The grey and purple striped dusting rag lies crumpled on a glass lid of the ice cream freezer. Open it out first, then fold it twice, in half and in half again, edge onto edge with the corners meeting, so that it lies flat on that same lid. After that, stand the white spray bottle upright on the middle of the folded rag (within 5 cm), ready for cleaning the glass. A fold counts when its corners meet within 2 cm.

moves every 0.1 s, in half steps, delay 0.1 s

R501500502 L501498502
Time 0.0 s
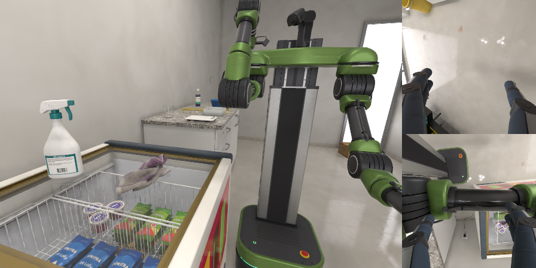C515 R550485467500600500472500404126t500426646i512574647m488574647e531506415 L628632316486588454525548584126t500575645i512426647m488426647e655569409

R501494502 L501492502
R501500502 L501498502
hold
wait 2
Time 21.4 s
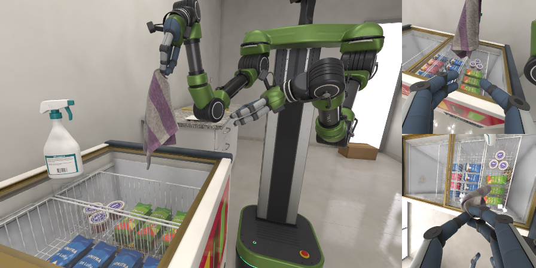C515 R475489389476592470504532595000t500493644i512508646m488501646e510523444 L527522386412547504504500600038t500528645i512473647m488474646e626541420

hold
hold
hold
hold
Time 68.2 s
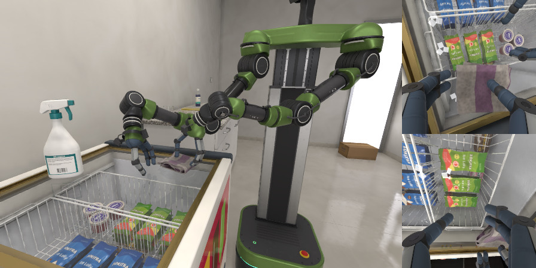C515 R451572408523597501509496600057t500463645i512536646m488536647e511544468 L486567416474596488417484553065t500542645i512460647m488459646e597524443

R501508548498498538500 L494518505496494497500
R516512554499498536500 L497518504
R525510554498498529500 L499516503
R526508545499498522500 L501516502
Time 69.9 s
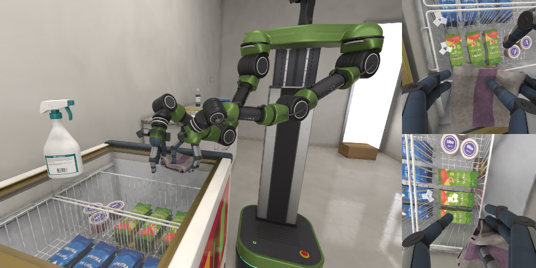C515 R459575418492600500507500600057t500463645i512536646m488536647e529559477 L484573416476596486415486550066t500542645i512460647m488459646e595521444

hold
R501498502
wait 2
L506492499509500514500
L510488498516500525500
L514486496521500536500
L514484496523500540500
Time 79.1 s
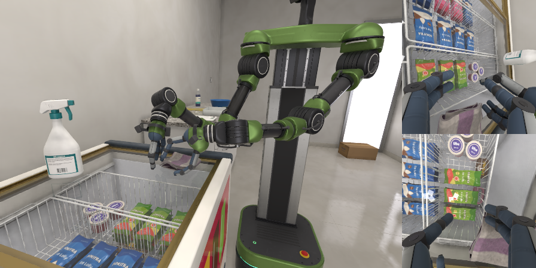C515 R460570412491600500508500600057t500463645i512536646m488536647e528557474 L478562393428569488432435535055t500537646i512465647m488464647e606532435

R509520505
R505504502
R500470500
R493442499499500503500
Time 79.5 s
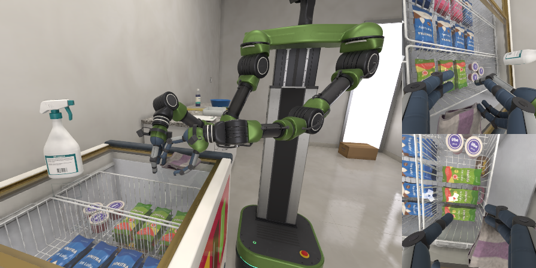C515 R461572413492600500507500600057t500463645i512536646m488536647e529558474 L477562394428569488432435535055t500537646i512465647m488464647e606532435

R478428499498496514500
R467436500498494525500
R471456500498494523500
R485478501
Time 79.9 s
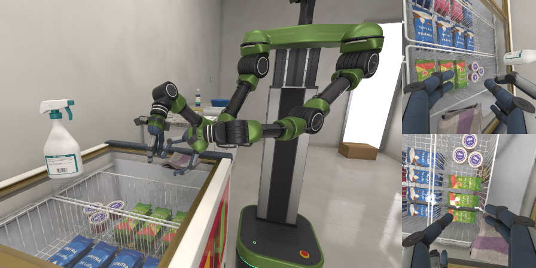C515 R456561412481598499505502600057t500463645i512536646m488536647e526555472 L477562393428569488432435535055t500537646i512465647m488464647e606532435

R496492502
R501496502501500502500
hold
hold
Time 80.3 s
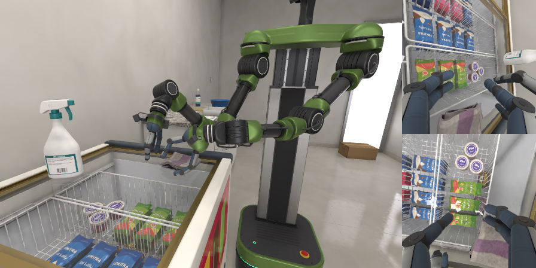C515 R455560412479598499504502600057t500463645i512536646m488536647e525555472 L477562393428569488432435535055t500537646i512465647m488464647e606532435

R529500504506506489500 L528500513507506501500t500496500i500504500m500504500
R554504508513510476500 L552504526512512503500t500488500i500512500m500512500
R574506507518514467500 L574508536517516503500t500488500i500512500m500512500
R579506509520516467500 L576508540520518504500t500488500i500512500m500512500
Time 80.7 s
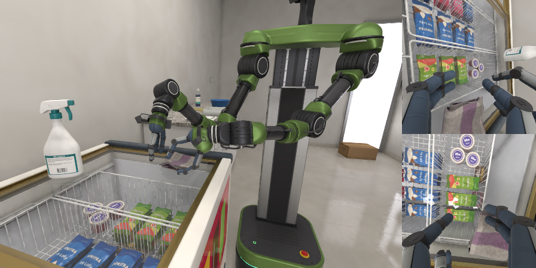C515 R462561413490599505509495600057t500463645i512536646m488536647e526555470 L484563397427568496435433535038t500528646i512473647m488473647e612539436

R579508509520516467500 L570512545522520505500t500496499i500503499m500503499
R578512510519514469500 L559516550524522504500t500486495i500511497m500511497
R573518510515512475500 L542522556524522504500t500497500i500502500m500502500
R569520510514508482500 L524522557521522503500t500488496i500510498m500510498
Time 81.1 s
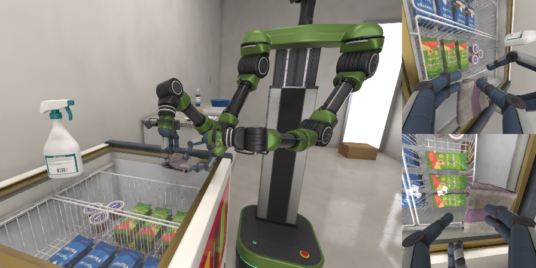C515 R476563415509598516515482597057t500463645i512536646m488536647e528555468 L494566405426566514441427533018t500517643i512482645m488482645e620546437

R557520509510506489500 L506524546517516503500t500502502i500499501m500500501
R545516507509504491500 L496522533510512502500t500494498i500505499m500505499
R527510505 Lt500486494i500512496m500512496
L497506508503502501500t500504502i500498501m500498501
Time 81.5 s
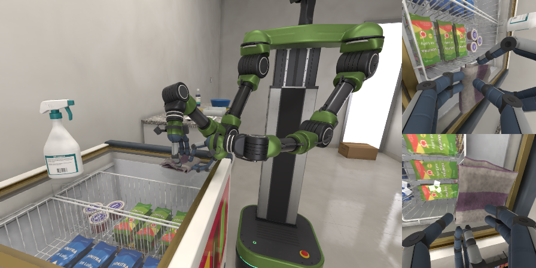C515 R484567416516596521517476596057t500463645i512536646m488536647e532557469 L495570412427564525444423532008t500511642i512487645m488487645e619546438

hold
hold
hold
hold
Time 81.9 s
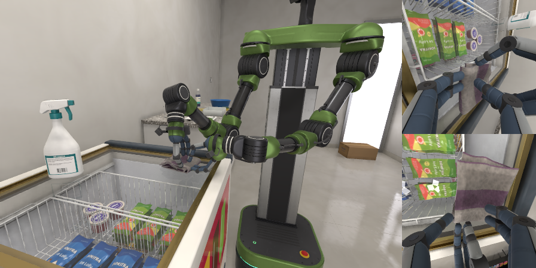C515 R485567416516596522517476596057t500463645i512536646m488536647e532557469 L494570412427563525444423531020t500519646i512482646m488482646e619546438

hold
hold
L501498502
hold
hold
L503498501
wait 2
R505508502502500499500
R507520501
R507526501504500498500
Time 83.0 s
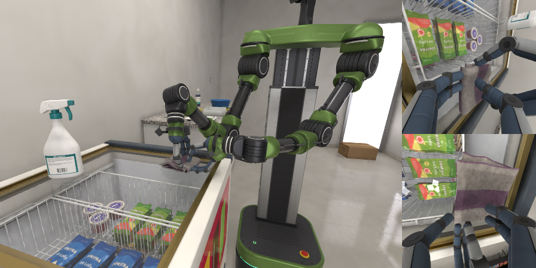C515 R485568416516596522517475595057t500463645i512536646m488536647e532558469 L494571412427563525444423531020t500519646i512482646m488482646e619546438

R505524502506500499500
R504518503506500499500
R504512503
R504506503503500501500
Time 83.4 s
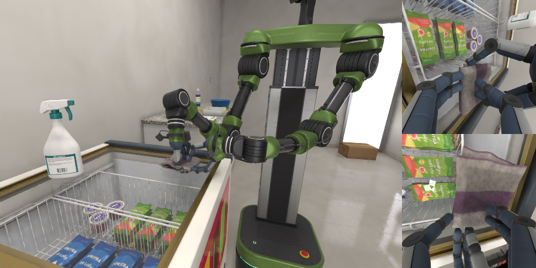C515 R486572416517595525517472594057t500463645i512536646m488536647e533558470 L494571412427563525444423531020t500519646i512482646m488482646e619546438

hold
hold
hold
R504500498500498500500
R505500496500494500500
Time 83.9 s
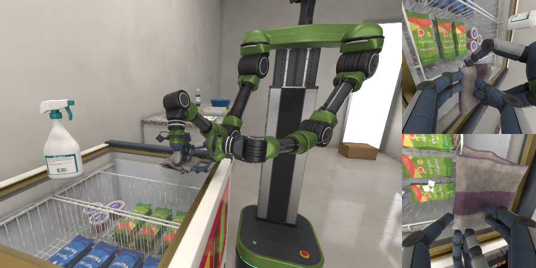C515 R486573416517595526517471594057t500463645i512536646m488536647e533558470 L494571412427563525444423531020t500519646i512482646m488482646e619546438

R506500493500490500500
R507498492500488500500
R510498493500488500500
R511498495500488500500
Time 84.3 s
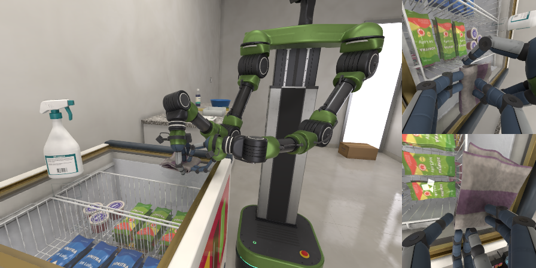C515 R487573415515595527511471595057t500463645i512536646m488536647e534558469 L494571412427563525444423531020t500519646i512482646m488482646e619546438

hold
hold
hold
R485454496493498510500 L504498500t500505500i500496500m500495500
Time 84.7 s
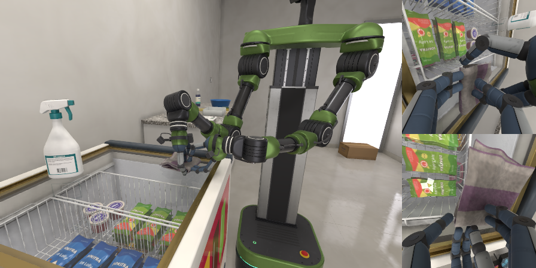C515 R487573414514595528507471595057t500463645i512536646m488536647e534558469 L494571412427563525444423531020t500519646i512482646m488482646e619546438

R465414492489496518500 L506498499t500513500i500487500m500487500
R444400493489492527500 Lt500517500i500483500m500483500
R433418498492490530500 L507498501
R426436502496488533500 Li500492500
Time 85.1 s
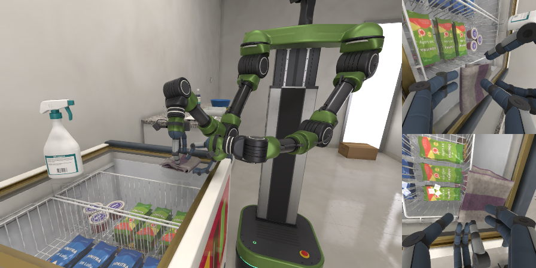C515 R479559413500597522507478597057t500463645i512536646m488536647e529554465 L495570412427563525444423531049t500534646i512468646m488469646e619546438

R422442503495486536500 L504498500m500495500
R419444502492486539500 L508486494m500495500
R422444503489486543500 L512474488497498499500m500494500
R422444503489486543500 L510468478493494499500
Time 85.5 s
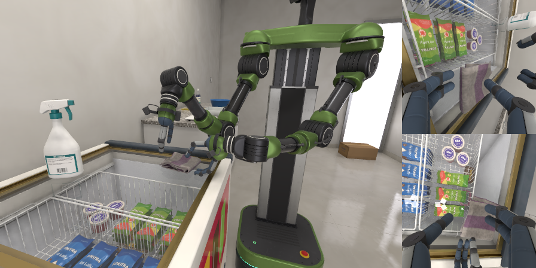C515 R464550413477596517503483598057t500463645i512536646m488536647e525551464 L496569411427564525444423531055t500536646i512465646m488464646e620547437

R423444505487486544500 L503470470488490499500m500499500
R422444503487486544500 L497478466486486498500m500501500
R422446503487486544500 L493482466484486499500
R417442501489486543500 L489484468483484497500
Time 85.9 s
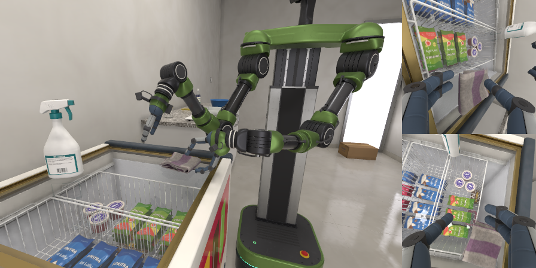C515 R449540413452587508498490600057t500463645i512536646m488536647e523551465 L495565405426566515441427533055t500536646i512465646m488464646e620546437

R412440497489484543500 L485486467483484497500
R406436493487484544500 L474488472483486497500
R403436490487486544500 L464490475486486498500
R400434489487486544500 L456492481488488499500
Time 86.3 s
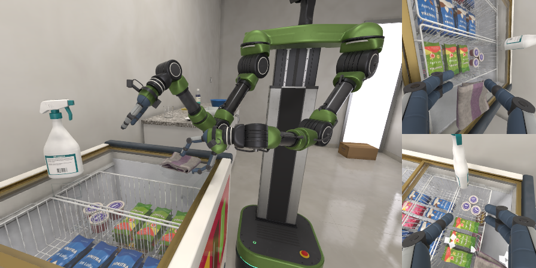C515 R432529412431573497491496599057t500463645i512536646m488536647e519549467 L491563399427568502437431535055t500536646i512465646m488464646e617544437

R398434490487486544500 L454496486488490499500
R398434490487486544500 L451496490488492499500
R399434488487486544500 L451496490490492498500
R400434489487486544500 L451494490491490500500
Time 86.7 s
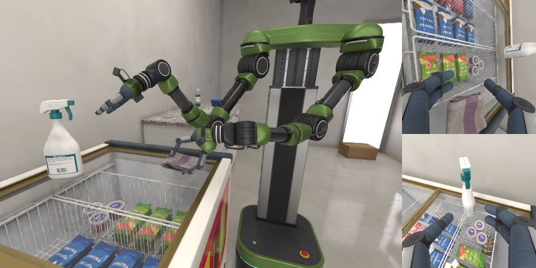C515 R413518410416553486483499599057t500463645i512536646m488536647e513546469 L482563396428569494434434535055t500536646i512465646m488464646e610537436

R405438489489486543500 L454496491491492500500
R434456496492490530500 L469496495493494499500
R469474499 L486496498
R496490500
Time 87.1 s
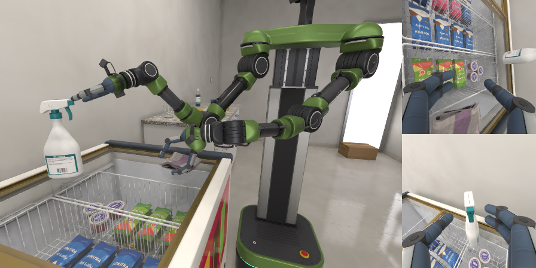C515 R400510408409535479477500597057t500463645i512536646m488536647e508542470 L475563395429569488432436536055t500536646i512465646m488464646e604530435

hold
hold
hold
hold
hold
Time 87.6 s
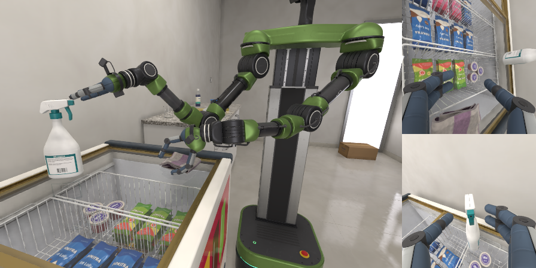C515 R400509408409534478477500597057t500463645i512536646m488536647e508542470 L475563395428569488432436536055t500536646i512465646m488464646e604529435

hold
L505496502
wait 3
R465512492
R431524484
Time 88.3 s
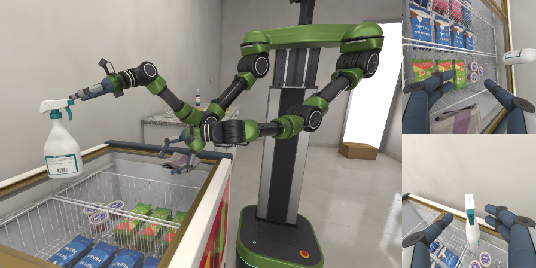C515 R400509408409534478477500597057t500463645i512536646m488536647e507542470 L475563395428569488432436536055t500536646i512465646m488464646e604530435

R419528483
R433524485
R451516490
R465508492
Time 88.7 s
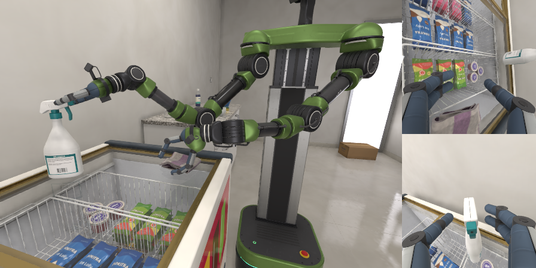C515 R387515405409535479477500597057t500463645i512536646m488536647e502535469 L475563395429569488432436536055t500536646i512465646m488464646e604530435

R480504496
hold
hold
hold
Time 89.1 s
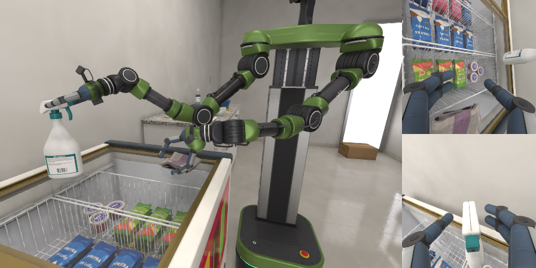C515 R383516404409534479477500597057t500463645i512536646m488536647e500533468 L475563395428569488432436536055t500536646i512465646m488464646e604530435

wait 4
R504496503
hold
hold
Rt500505500i500495500m500495500
hold
Rt500505500i500495500m500495500
Rt500505500i500495500m500495500
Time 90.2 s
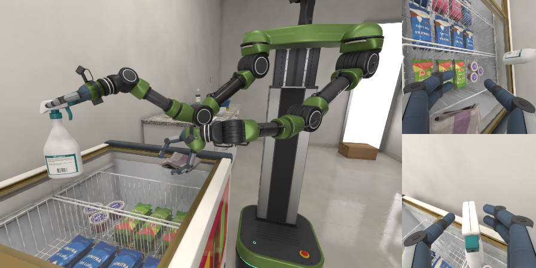C515 R383516404409534478477500597048t500467645i512532646m488532647e500533468 L475563395428569488432436536055t500536646i512465646m488464646e604530435

Rt500505500i500495500m500495500
Rt500505500i500495500m500495500
Rt500505500i500495500m500495500
Rt500505500i500495500m500495500
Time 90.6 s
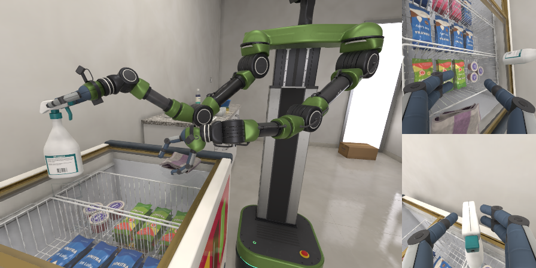C515 R383516404409534478477500597037t500472645i512527646m488527647e500533468 L475563395428569488432436536055t500536646i512465646m488464646e604530435

Rt500505500i500495500m500495500
Rt500505500i500495500m500495500
Rt500505500i500495500m500495500
Rt500505500i500495500m500495500
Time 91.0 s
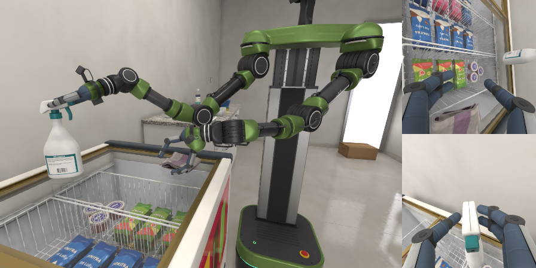C515 R383516404409534478477500597026t500478645i512521646m488521647e500533468 L475563395428569488432436536055t500536646i512465646m488464646e604530435

Rt500505500i500495500m500494500
Rt500505500i500495500m500499500
Rt500506498i500496499m500495498
Rt500518492i500487495m500485494
Rt500528484i500477489m500476489
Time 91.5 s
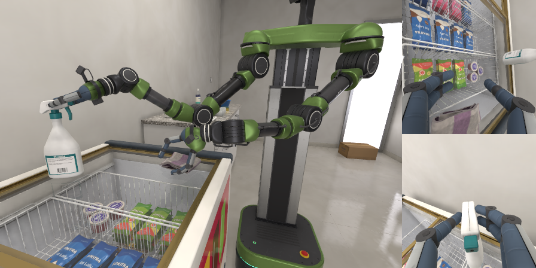C515 R383516404409534479477500597020t500482646i512519647m488519647e500533468 L475563395428569488432436536055t500536646i512465646m488464646e604530435

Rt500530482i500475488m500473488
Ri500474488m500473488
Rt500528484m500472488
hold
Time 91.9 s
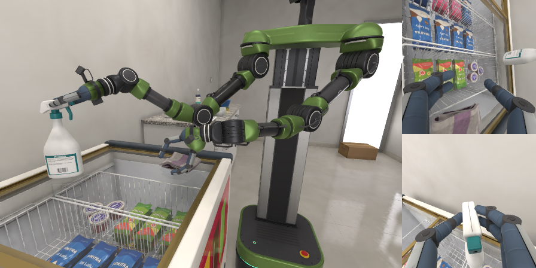C515 R383516404409534479477500597017t500484644i512518646m488519646e500533468 L475563395428569488432436536055t500536646i512465646m488464646e604530435

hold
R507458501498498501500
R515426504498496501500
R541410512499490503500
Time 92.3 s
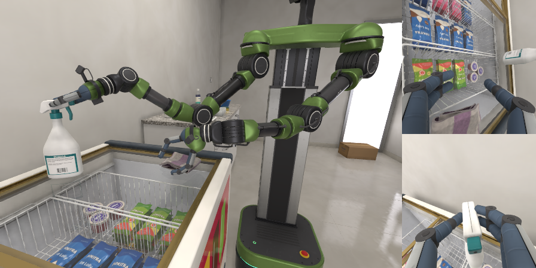C515 R383512404409535477476500597017t500484644i512518646m488519647e499532468 L475563395429569488432436535055t500536646i512465646m488464646e604530435

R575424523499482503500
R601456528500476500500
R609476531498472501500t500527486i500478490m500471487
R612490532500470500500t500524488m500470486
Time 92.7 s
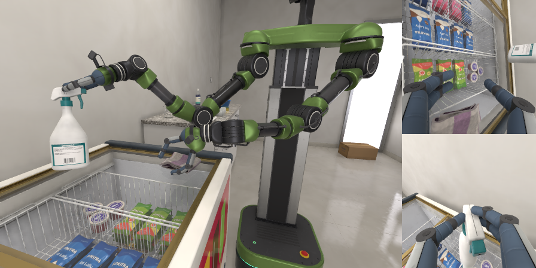C515 R398503407412534466464500593005t500489642i512500638m488522648e502537471 L475563395428569488432436536055t500536646i512465646m488464646e604530435

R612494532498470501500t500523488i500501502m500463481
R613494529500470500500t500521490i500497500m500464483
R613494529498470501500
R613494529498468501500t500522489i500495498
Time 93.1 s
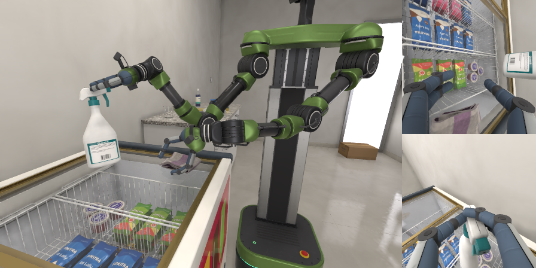C515 R417503411420534451448500586004t500489643i512498639m488522648e508546477 L475563395429569488432436536055t500536646i512465646m488464646e604530435

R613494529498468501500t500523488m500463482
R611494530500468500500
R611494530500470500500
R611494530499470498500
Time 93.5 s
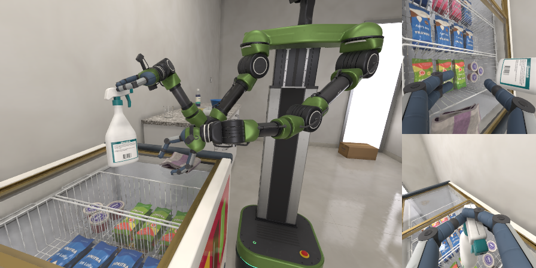C515 R436503416430534437433499575003t500489643i512497639m488522648e514551482 L475563395429569488432436536055t500536646i512465646m488464646e604530435

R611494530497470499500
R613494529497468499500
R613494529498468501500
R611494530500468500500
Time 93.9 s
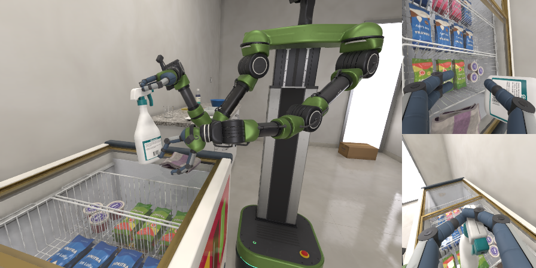C515 R455503420442534426421500561003t500489643i512497639m488522648e519556487 L475563395429569488432436536055t500536646i512465646m488464646e604530435

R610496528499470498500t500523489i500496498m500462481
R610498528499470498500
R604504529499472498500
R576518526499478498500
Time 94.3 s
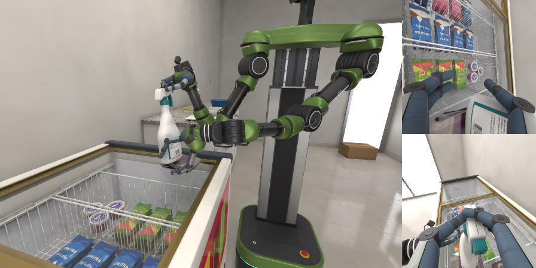C515 R472503423454534418413499549003t500489644i512497639m488522648e523558489 L475563395429569488432436536055t500536646i512465646m488464646e604530435

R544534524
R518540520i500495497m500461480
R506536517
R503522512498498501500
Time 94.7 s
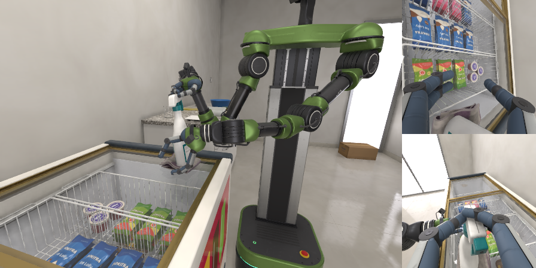C515 R479510427460534415409500542003t500489644i512496639m488522648e531563493 L475563395429569488432436536055t500536646i512465646m488464646e604530435

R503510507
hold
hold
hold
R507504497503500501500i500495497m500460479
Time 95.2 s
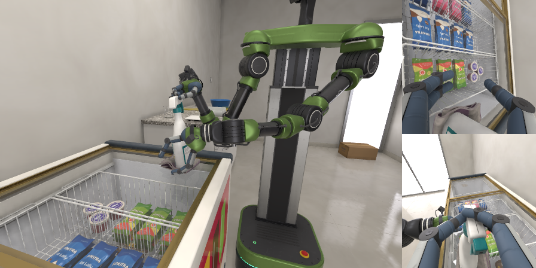C515 R479511428461533414409499541003t500489644i512496639m488522648e532564494 L475563395428569488432436536055t500536646i512465646m488464646e604529435

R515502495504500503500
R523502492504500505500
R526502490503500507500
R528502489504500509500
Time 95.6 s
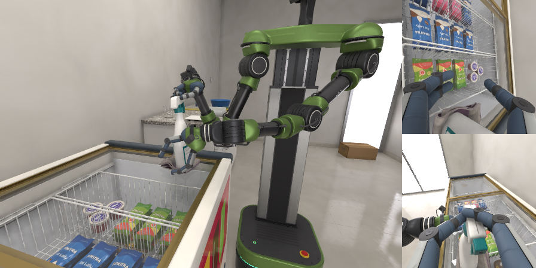C515 R482511427459533415409495541003t500489644i512496639m488522648e533564493 L475562395428569488432436536055t500536646i512465646m488464646e604529435

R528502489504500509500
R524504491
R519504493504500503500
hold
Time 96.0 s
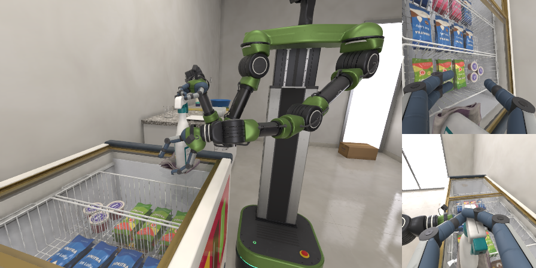C515 R486511425458533416409490541003t500489644i512496639m488522648e535565492 L475562395428569488432436536055t500536646i512465646m488464646e604529435

hold
R502504499
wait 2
R502500499t500512495i500497498m500478492
R502496499t500499500i500499500m500499500
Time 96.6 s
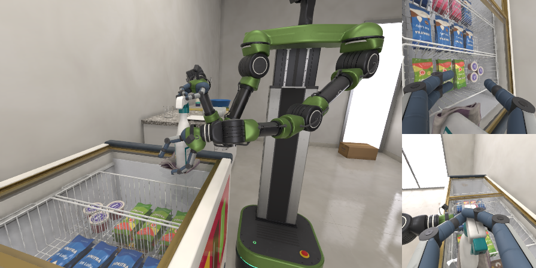C515 R487511425458533416410489541003t500489644i512496639m488522648e535565492 L475562395428569488432436536055t500536646i512465646m488464646e604529435

R502492499t500498500i500502500m500501500
R502488499t500497500i500503500m500502500
R503486501500500500500t500497500i500505501m500503500
R503486501t500492500i500516504m500506499
